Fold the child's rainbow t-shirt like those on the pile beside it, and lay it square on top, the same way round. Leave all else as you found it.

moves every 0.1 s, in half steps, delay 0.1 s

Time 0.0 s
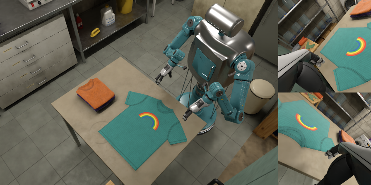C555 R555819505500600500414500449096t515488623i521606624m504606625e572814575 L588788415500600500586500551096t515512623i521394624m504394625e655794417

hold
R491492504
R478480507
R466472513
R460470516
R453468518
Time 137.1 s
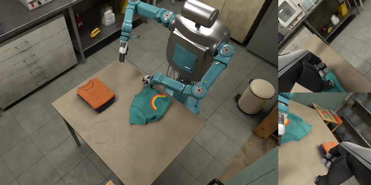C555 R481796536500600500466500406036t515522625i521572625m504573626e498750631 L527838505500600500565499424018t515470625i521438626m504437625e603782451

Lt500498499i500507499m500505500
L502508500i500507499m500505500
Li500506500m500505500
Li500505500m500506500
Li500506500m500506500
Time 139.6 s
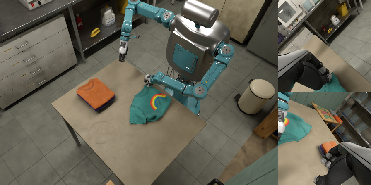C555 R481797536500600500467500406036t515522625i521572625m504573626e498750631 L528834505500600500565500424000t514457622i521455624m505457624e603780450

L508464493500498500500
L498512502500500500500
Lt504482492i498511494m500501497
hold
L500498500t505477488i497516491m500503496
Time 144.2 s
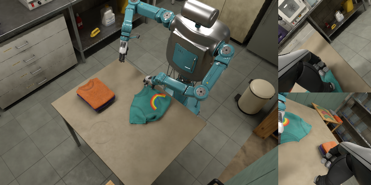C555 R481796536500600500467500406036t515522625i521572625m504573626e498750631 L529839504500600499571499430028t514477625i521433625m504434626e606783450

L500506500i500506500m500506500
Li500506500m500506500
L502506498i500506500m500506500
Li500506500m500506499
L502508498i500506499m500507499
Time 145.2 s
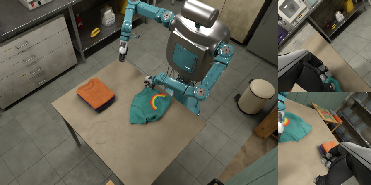C555 R481797536500600500466500406036t515522625i521572625m504573626e498750631 L529839504500600500571500430015t514478624i521448626m504449626e606783450

Lt501488499i499506498m501504498
Lt503476494i498512494m501507496
Lt504465488i498519490m501511493
L500508500t504467488i499518491m501511494
Lt504470489i500517491
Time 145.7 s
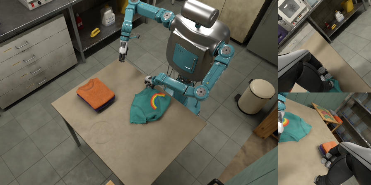C555 R481797536500600500467500406036t515522625i521572625m504573626e498750631 L529839504500600500571500430002t514471623i519454624m506454624e606783450

Li499518491
Lt504469488i498518490m501509496
Lt504468488
hold
hold
Lt504468487
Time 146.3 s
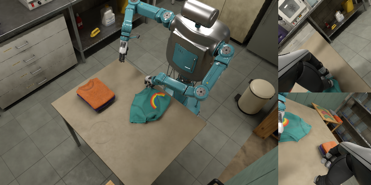C555 R481796536500600500466500406036t515522625i521572625m504573626e498750631 L529839504500600500571500430000t515469624i521454624m503456624e606783450

L500498500
L500494498
L503488497
L505478495
L505468495
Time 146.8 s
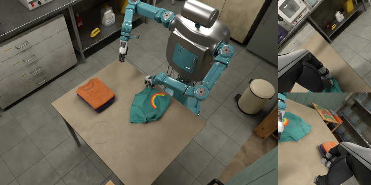C555 R481797536500600500467500406036t515522625i521572625m504573626e498750631 L529837504500600500571500430000t515469624i521454624m503456624e606782449

L505464495
L508464493
L508462492
L508464492
L510468490
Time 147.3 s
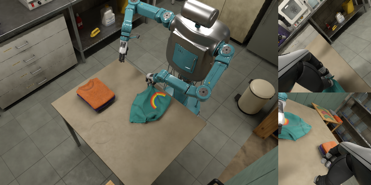C555 R481797536500600500466500406036t515522625i521572625m504573626e498750631 L531827502500600500571500430000t515469624i521454624m503456624e608778445

L510470490
L508474492
L505482495
L503492497
hold
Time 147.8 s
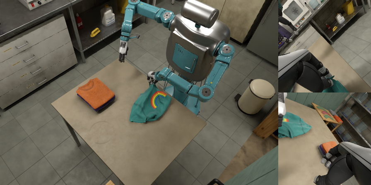C555 R481797536500600500466500406036t515522625i521572625m504573626e498750631 L533821500500600500571500430000t515469624i521454624m503456624e609775443

hold
hold
hold
R505502497 L505490495502500502500
R508504493500502500500 L510478490
R512506492500504500500 L514470485502498502500
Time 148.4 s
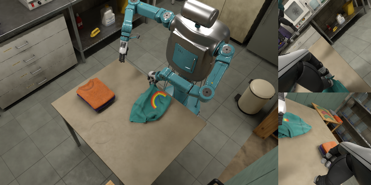C555 R481797536500600500466500406036t515522625i521572625m504573626e497750630 L534819499499600501571501430000t515469624i521454624m503456624e611774442

R514506493500504500500 L516468483502498502500
R516506493500504500500 L518468481503500503500
R516506491500504500500 L519466478503500503500
R517508489500504500500 L522462474503498503500
R517508487500506500500 L524460473503498503500e536476477
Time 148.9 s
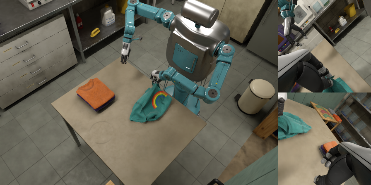C555 R485799533500600500463500407036t515522625i521572625m504573626e496751629 L539810494496600503572505431000t515469624i521454624m503456624e618771437

R519508488500506500500 L529462471503498503500
R519510488500506500500 L529464470503498503500
R521512486500504500500 L532466466503498503500
R521512486500504500500 L534468464503500505500
R521512486500506500500 L537470463503498505500
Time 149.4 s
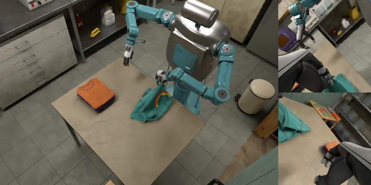C555 R491801530500600500458500409036t515522625i521572625m504573626e494754625 L547800485492600506573510432000t515469624i521453624m503456624e629766432

R521510488500506500500 L540472459505498503500
R521510488500506500500 L542478456505498503500
R521510486500506500500 L543484454503498503500
R523510487500506500500 L543490454503498503500
R523508489500506500500 L542496456503500503500
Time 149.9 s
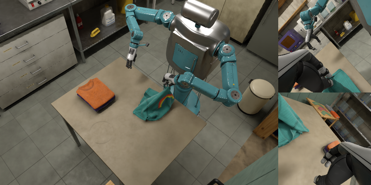C555 R496804526500600500453500412036t515522625i521572625m504573626e492758620 L558795474489599510574515434000t515468624i521453624m503456624e646765430

R521508488500506500500 L544502456503498505500
R519510488500506500500 L544508458503498505500
R519510488500504500500 L544512458503498503500
R519508488500504500500 L541516460503498503500
R519508490500506500500 L539520461503498503500e553492511
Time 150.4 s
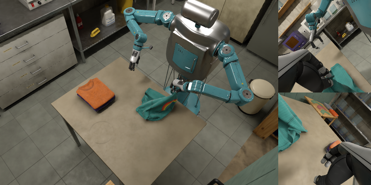C555 R501806523500600500449500414036t515522625i521572625m504573626e490762614 L569797463485598513574520436000t515468624i521453624m503456624e663764431

R519510490500506500500 L536520465503500503500e545494512
R519510490 L532520466503500503500e541494511
R519508490500504500500 L529520470503498503500
R516506491500504500500 L527520471503498503500
R514506493500504500500 L526520475
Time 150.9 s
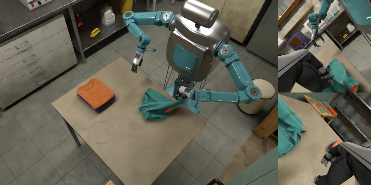C555 R506808521500600500445500417036t515522625i521572625m504573626e489765609 L577802454481597516574524438000t515468624i521453624m503456624e673763434

R512506492500504500500 L523518478502498502500
R510506492 L520516482
L512510490
hold
L500500500
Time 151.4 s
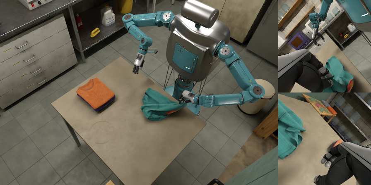C555 R508810519500600500443500418036t515522625i521572625m504573626e489767606 L581805450480597516575526439000t515468624i521453624m503456624e677763436

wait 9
B500501500
B500509500
B500524500
L503502497502500502500 B500539500
B500549500
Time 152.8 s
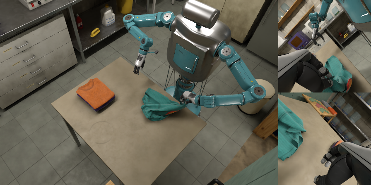C555 R513810515500600499443500418036t515522625i521572625m504573626e496767599 L585805446480597516575525438000t515468624i521453624m503456624e683763429

B501550500
B501544500
B500531500
B500515500
hold
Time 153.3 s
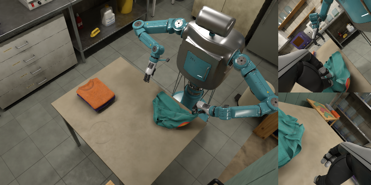C555 R529809498500600500443500418036t515522625i521572625m504573626e510767585 L602805429479596517574527439000t515468624i521453624m503456624e698763415

R495502503500500500500
hold
hold
hold
hold
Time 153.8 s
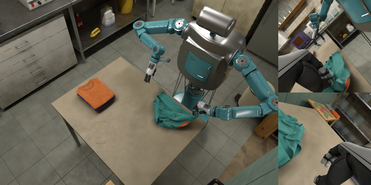C555 R529810499500600500443500418036t515522625i521572625m504573626e509768585 L602805430479596517574527439000t515468624i521453624m503456624e697763416

R509502496t500499500i500501500m500501500
R520506492500502500500
R527510488
R530512486500502500500
R532514484500502500500
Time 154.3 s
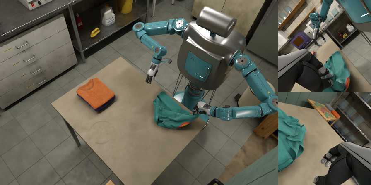C555 R533811497500600500443500418037t515521625i521573625m504573626e509771579 L602805430479596517574526439000t515468624i521453624m503456624e698763416

R534516485500502500500
R536518485500504500500
R538520484
R538522484500502500500
R534526483500502500500
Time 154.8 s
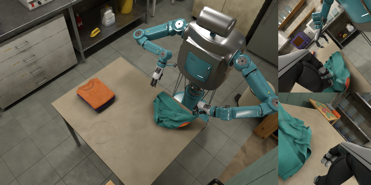C555 R542816493500600500441500420037t515521625i521573625m504574626e511779568 L602805430479596517574526439000t515468624i521453624m503456624e698763416

R532530483500504500500
R532532484
R532534486500502500500e515524470
R527534488500504500500
R522536493
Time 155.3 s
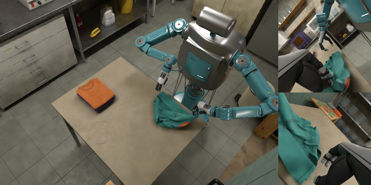C555 R551824488500600500438500421037t515521625i521573625m504574626e516786560 L602805430479596517574526439000t515468624i521453624m503456624e698763416

R519536496500502500500
R515534499500502500500
R511530498500502500500
R508528500500502500500
R506524499
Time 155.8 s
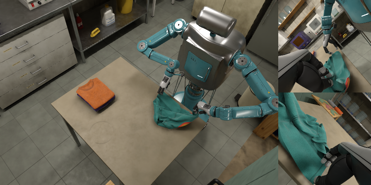C555 R555833487500600500437500423037t515521625i521573625m504574626e519792559 L602805430479596517574526439000t515468624i521453624m503456624e698763416

R504516501
R500506500
hold
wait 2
R500502500
R500504500
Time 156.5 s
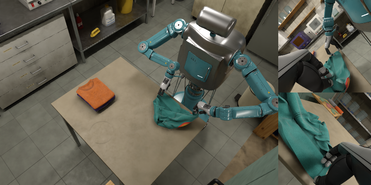C555 R555835487500600500436500423037t515521625i521573625m504574626e520793559 L602805430479596517574526439000t515468624i521453624m503456624e698763416

R500506500
R500508500
R500508500
R500508500
R500508500
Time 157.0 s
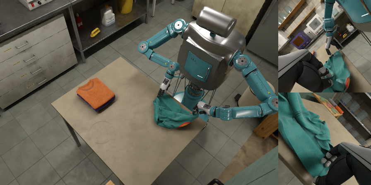C555 R555837487500600500436500423037t515521625i521573625m504574626e520793560 L602805430479596517574526439000t515468624i521453624m503456624e698763416

R500508500
R500508500
R500508500
R500508500
hold
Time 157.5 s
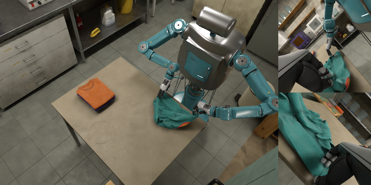C555 R555839487500600500436500423037t515521625i521572625m504573625e521794560 L602805430479596517574526439000t515468624i521453624m503456624e698763416

Ri500501501
hold
R502508502i500502501
hold
Rm499501500
Ri500503500
hold
Rm500501501
hold
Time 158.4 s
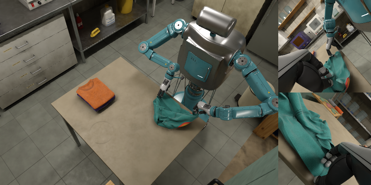C555 R555839487499600499436499423037t515521625i521573625m504573625e521794560 L602805430479596517574527439000t515468624i521453624m503456624e698763416

Rm500501501
R500506502t500505500i501497501m500497501
Rt500506500i500496500m500496500
Ri500495500m500495500
R502508502t500505500i500494500m500495500
R502508502t500505500m500495500
Rt500505500i500494500m500495500
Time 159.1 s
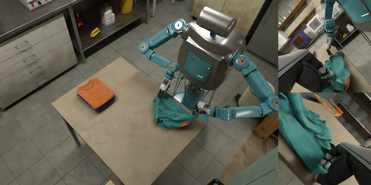C555 R555839487499600499436499423024t515528625i521567626m504567625e521794560 L602805430479596517574527439000t515468624i521453624m503456624e698763416

Rt500505500i500493500m500495500
Rt500505500i500493500m500495500
Rt500505500i500493500m500495500
Rt500505500i500492499m500495500
R502508502t500506500i500497499m500495500
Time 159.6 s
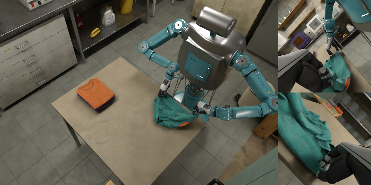C555 R555839487499600499436499423010t515535625i521560626m504560625e521794560 L602805430479596517574527439000t515468624i521453624m503456624e698763416

Rt500506499m500495500
Rt500506499m500495500
Rt500506500m500495500
R502506502m500495500
Rt500507499m500494500
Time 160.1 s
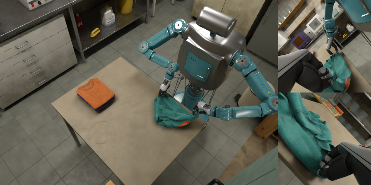C555 R555839487500600500436499423002t515540626i521559625m504555626e521794560 L602805430479596517574527439000t515468624i521453624m503456624e698763416

Rt500507499m500499499
Rt501513495i500493498m500496498
Rt502524490i499486495m501492496
Rt503533482i499479491m501488494
Rt503532483
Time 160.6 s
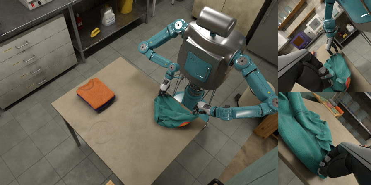C555 R555839487500600500436500423000t516543625i522557625m504554625e521794560 L602805430479596517574527439000t515468624i521453624m503456624e698763416

hold
Ri495484492
Ri494485493
hold
R500506502i496483492
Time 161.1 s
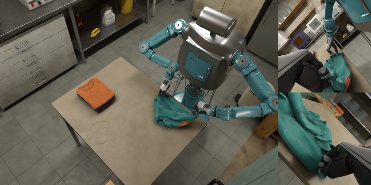C555 R555839487500600500436500423000t515544624i523555625m504554625e521794560 L602805430479596517574527439000t515468624i521453624m503456624e698763416

hold
hold
hold
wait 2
R498496502 L498498498500498500500
R495484503500502502500 L497494495
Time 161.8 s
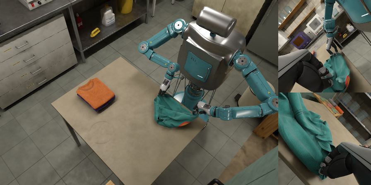C555 R555838487500600500436500423000t513544624i518556625m503554625e521794560 L602805430479596517575527439000t515468624i521453624m503456624e698763416

R492472500498502502500 L495490495502496502500
R492466500498500502500 L495490495502494502500
R490462500498500502500 L497490495
R485460501497502503500 L497488495500494500500
R484460501 L495488495502494502500
